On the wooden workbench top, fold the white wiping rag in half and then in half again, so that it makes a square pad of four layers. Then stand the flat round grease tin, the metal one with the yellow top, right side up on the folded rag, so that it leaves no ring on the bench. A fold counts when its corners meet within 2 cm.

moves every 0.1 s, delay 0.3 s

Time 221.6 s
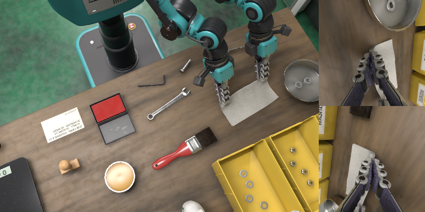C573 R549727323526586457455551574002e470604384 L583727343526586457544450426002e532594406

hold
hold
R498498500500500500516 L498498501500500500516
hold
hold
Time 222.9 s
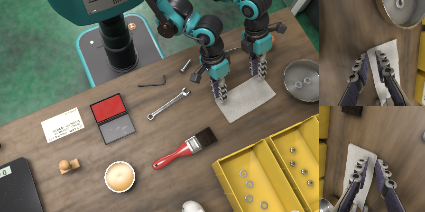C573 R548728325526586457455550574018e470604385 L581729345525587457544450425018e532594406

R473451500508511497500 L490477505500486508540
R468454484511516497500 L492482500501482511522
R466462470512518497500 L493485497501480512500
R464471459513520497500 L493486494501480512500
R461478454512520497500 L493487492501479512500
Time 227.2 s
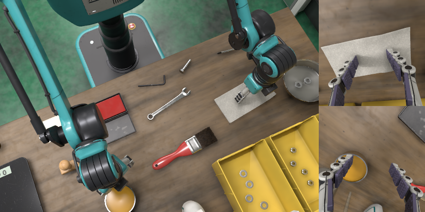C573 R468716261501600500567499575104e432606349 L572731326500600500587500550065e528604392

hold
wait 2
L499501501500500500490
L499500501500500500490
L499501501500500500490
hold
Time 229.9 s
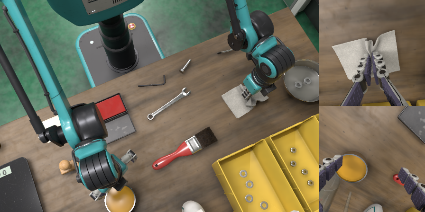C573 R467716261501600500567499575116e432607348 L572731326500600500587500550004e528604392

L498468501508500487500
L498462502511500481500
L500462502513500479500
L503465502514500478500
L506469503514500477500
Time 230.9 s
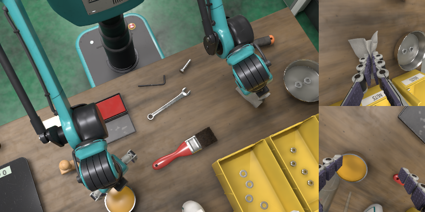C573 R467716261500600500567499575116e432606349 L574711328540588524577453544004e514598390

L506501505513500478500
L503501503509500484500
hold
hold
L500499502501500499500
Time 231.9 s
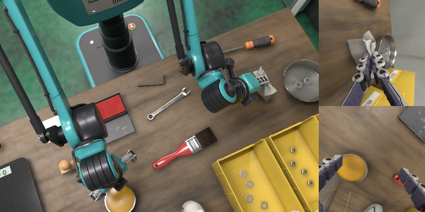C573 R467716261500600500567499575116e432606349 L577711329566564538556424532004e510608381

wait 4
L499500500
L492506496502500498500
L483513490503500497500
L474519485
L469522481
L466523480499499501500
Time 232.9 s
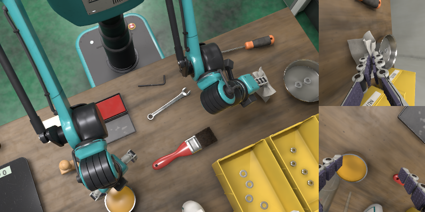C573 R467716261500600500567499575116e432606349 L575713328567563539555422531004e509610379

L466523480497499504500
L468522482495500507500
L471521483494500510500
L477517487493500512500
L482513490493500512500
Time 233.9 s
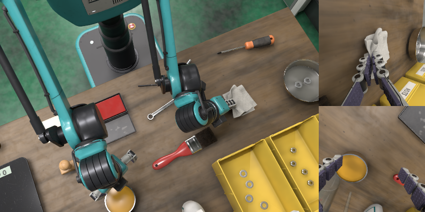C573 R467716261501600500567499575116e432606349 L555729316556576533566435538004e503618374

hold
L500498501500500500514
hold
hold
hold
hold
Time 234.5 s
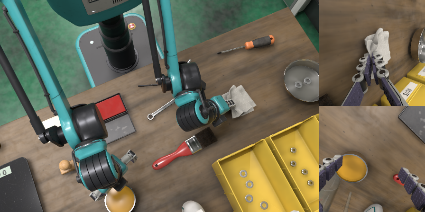C573 R467716261501600500567499575116e432606349 L555729316556576533566435538014e503618374

hold
R500498498497505499500 L493487497499500501512
R500498495495510499500 L487473494498500503500
R499497492493514498500 L484459495494500509500
R499497491492515497500 L489451501491500515500
R499497491492515497500 L502451512488500519500
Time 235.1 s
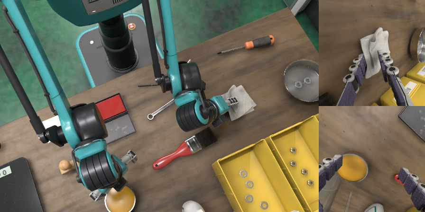C573 R467716260501600498570501572116e432606349 L553726315555577532567436538030e502615375

R500497491492515497500 L516456523487500521500
R501497491492515497500 L529466531486500521500
R501497491493516496500 L538474535486500521500
R500497491493515495500 L543482536486500521500
R499497490493515495500 L545486535486500521500
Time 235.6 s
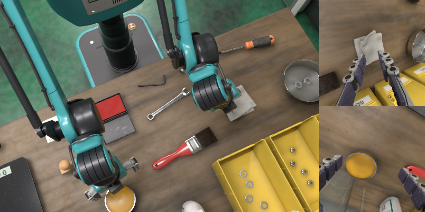C573 R467716256503599487583505555116e432604350 L555708320534592520580460546030e507595390

R499497490493515495500 L543490531487500519500
R500498490493515495500 L540493528489500517500
R500498490493515494500 L532496522492500512500
R499498491493514494500 L525497517
R498497494495510496500 L514498511
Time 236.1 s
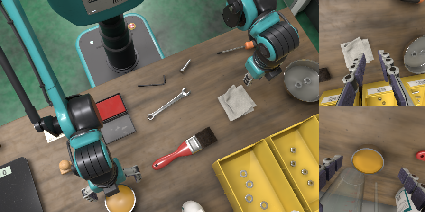C573 R467715252505597477594503535116e431602351 L573703332506600504586493550030e519587404

R498497497
L501498502500500500500
L500498501
hold
hold
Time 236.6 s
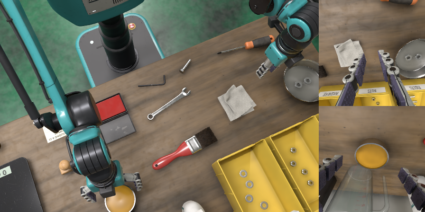C573 R467715249506595470597501523116e431601351 L579703336500600500587500550030e523588407

R507495510500496501460 L497501500498499502470
R515491519501491503460 L494503499496498505500
R525487529502485505460 L492504499494498506500
R530486533502481506500 L492505499494498507500
R534487536503478507460 L491505498494498507500
R535490536503477507479 L491506498494497508500
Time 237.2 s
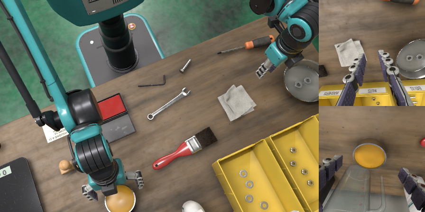C573 R470714252506595471596502528111e432599354 L579704336497600498586504551014e524588407

R537491536504477507500 L490506498494497508500
R538492536504477507500 L491506498494497508500
R539493535504477506500 L491505498494498508500
R539495535503477506500 L491505498494498508500
R539496534503477505500 L491505497494498508500
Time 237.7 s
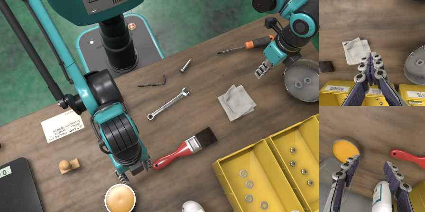C573 R484710266505597477583509556057e438596360 L575707335486599489583517553000e527589408

R539496534504476505500 L491506497494498508500
R539497534504476505500 L491506497494497508500
R540498534504476504500 L491506498494497508500
R540499533504477504500 L491505498494498508500
R540499533504477504500 L491506498494498508500
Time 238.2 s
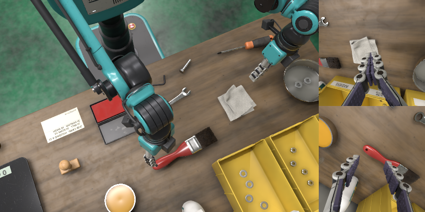C573 R501708279503598483559512580057e445596364 L572710334476595481579531554000e530591408

R540499533504477504500 L491506497495498508500
R540501533504476503500 L492506497495498508500
R540503533505476503500 L492506497495498508500
R539505532505476502500 L492506497495498508500
R540507532505476502500 L490508497496498507500
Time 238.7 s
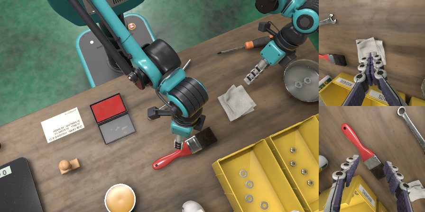C573 R518708292502599489529510595057e454600368 L569713333466590473573543554000e533594407

R539509531504476502500 L490509496
R539513530504477502500 L490510496
R537517529504477501500 L490510496
R534521526505478501500 L492509496
R529524522504479500500 L493508497
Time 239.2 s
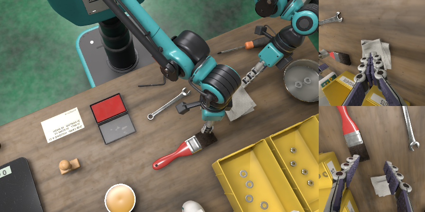C573 R536712304500600496495504600057e463607370 L566717331458585468567553553000e536598405

R523523517503485500500 L494506497
R516519511 L495505498
R508512507
hold
L498499500
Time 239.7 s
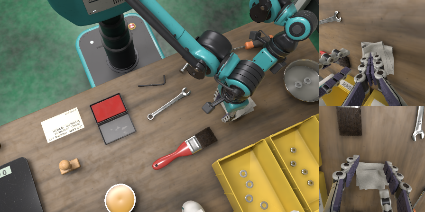C573 R549721313499600501468498595057e470619370 L563721330458585467566553553000e537600403

hold
R499498500
hold
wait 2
R498498500
L498498500
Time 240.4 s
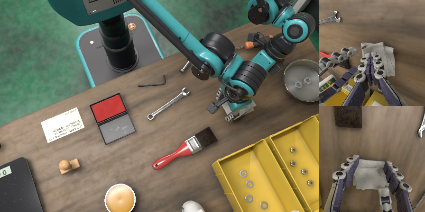C573 R550723314500600502467498594057e471620370 L563722329458585467566553553000e537601403

hold
R498498500
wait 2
R500506501500499500500 L498502502
R501514501500498500500 L498507502499500500500
R502518502 L498512502
R502516502 L499514501
R502512502 L499513501
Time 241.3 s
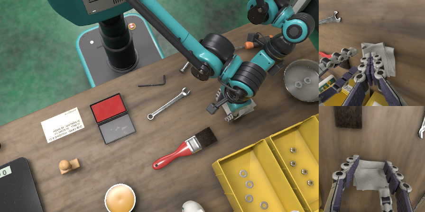C573 R550725314500600502466498594057e472621370 L562723330458585467566553553000e537601403

R500509502 L498511501
L498508501
L498505500
L499503500
hold
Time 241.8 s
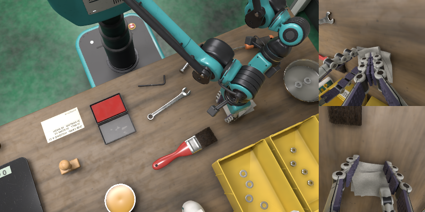C573 R551730314499600502465498594057e473625369 L562729330458584467566554552000e539605401

hold
hold
L501499500500502500500
L503499500500504500500
L506499499500507500500
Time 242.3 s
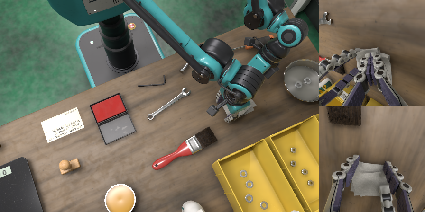C573 R551730314500600502465498594057e473625369 L562730330458584467566553552000e539606400

L508499499500508500500
L509499499500509499500
L509499499500510499500
L508499498500510499500
L507499498500509500500
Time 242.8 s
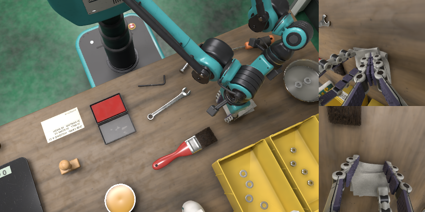C573 R551730314500600502465498594057e473625369 L565730330455584471571554546000e541609400

hold
hold
hold
L500499500
hold
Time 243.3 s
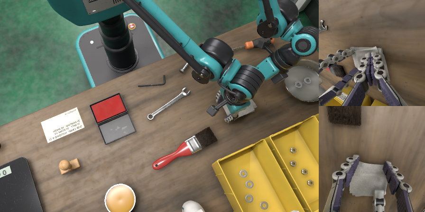C573 R551730314500600502465498594057e473625369 L567730329452584475575553539000e542612399

hold
L502489498500499500500
L506480494500497500500
L515478487500496500500
L522483480500495499500
L523493480
L518501483500496500500
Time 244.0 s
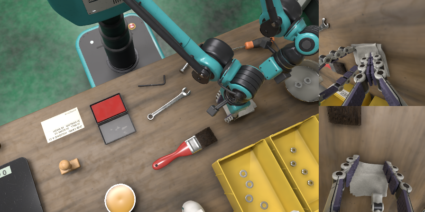C573 R551730314500600502465498594057e473625369 L569726327453585474574553540000e542610399

L511503490
hold
hold
hold
L499499500
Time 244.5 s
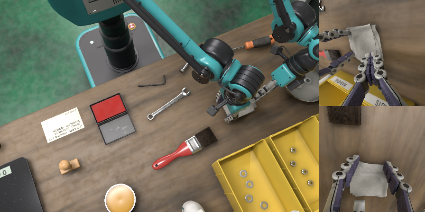C573 R551730314500600502465498594057e473625369 L576725321454585473572553544000e544615398

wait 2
L499504500500500499500
L498509500
L498511500
L499510500
L499508500
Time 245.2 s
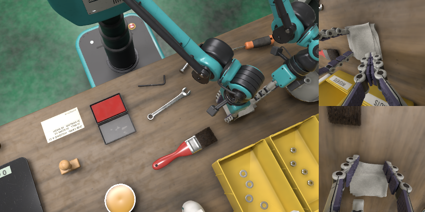C573 R551730314500600502465498594057e473625369 L576727321455585472573553544000e544615398

L499505500
L499502499500502500500
L499500497500503500500
L498500495500505500500
L498500494500506500500
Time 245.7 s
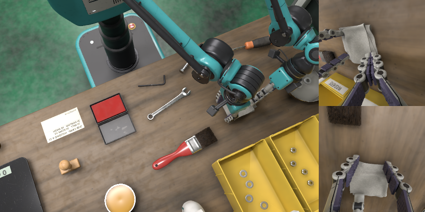C573 R551730314500600502465498594057e473625369 L576730321455585472573553543000e545618397

L497500493500507499500
L497500493500506499500
L498500494500505500500
hold
hold
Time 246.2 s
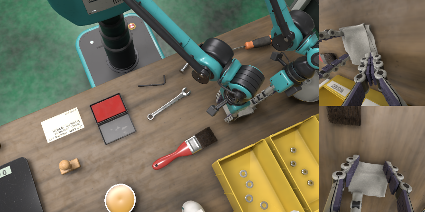C573 R551730314500600502465498594057e473625369 L576730319453585476576553538000e545621395

hold
hold
L498492501
L497484504500499499500
L489479511
L481478518
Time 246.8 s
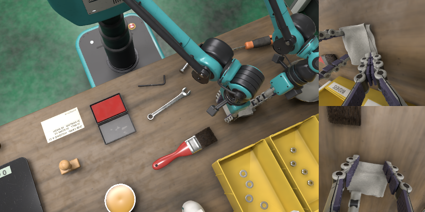C573 R551730314500600502465498594057e473625369 L576730318452585478577553536000e545622394

L476484521500499500500
L475491521
L478499517
L483503513
L489503508
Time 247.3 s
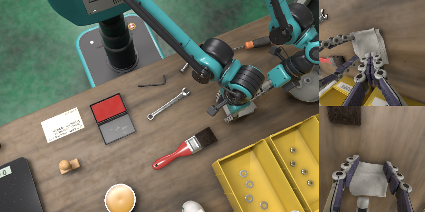C573 R551730314500600502465498594057e473625369 L570724323453585477577552537000e541610398

hold
L497499502500500500500
hold
hold
hold
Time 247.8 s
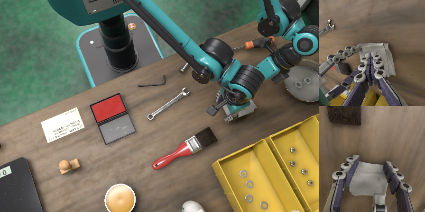C573 R551730314500600502465498594057e473625369 L565725327453585477576553537000e540608399

L500504501
L500509502
L500512502
L500511502
L499508501
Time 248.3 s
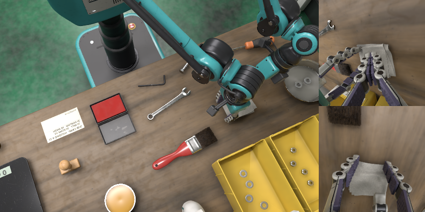C573 R551730314500600502465498594057e473625369 L565726328453585477576553537000e540609399

L499506501
L500503500500501500500
L502501499500503500500
L504499498500505500500
L505499498500507500500
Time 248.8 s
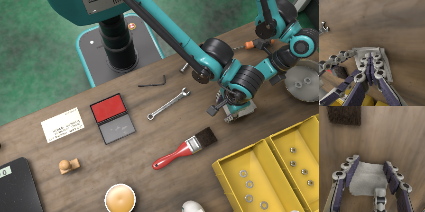C573 R551730314500600502465498594057e473625369 L566730328453585477576553537000e541611398

L505499498500507500500
L505499498500507500500
hold
hold
hold
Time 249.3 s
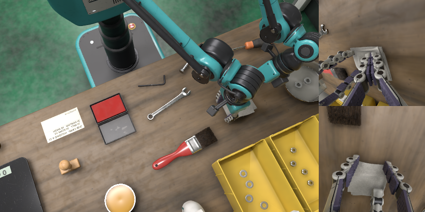C573 R551730314500600502465498594057e473625369 L568730327450585481579553530000e542614397

hold
R499497500 L500495500
R499490501 L500489500
R497481507 L502483498500499500500
R494474517 L504478495500497500500
R491476532502499495500 L509479490500496501500
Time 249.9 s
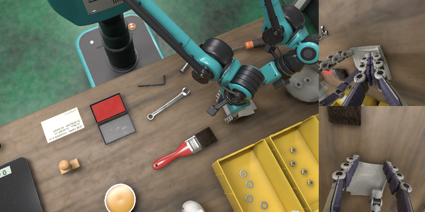C573 R551730314500600502465498594057e473625369 L568729327450585482580553529000e542614397

R492484545505498490500 L514484485499496501500
R502491548507497486500 L517494482499496501500
R515496545508497485500 L517502482499495501500
R525499535507497486500 L513509485
R529504525506497489500 L509513490499496501500
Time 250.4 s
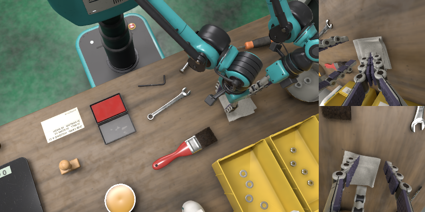C573 R550723324506600504464498593057e469611375 L572723323450584480578554532000e543614397

R525510517504498492500 L505515494
R518515511 L502514497499497501500
R510516506 L500512499
R504514503 L499509500500498500500
R500509501
